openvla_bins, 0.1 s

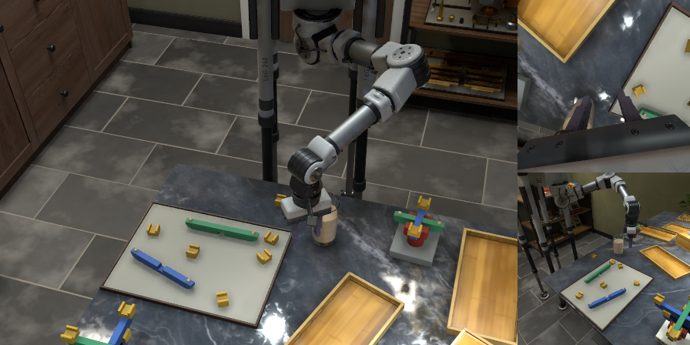R 116 150 1648, 5 73 68, -94 25 -21, 46. Base. Camera 1358, -4 -74 -68

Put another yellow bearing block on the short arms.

110 130 135 127 118 119 107 128 128 128
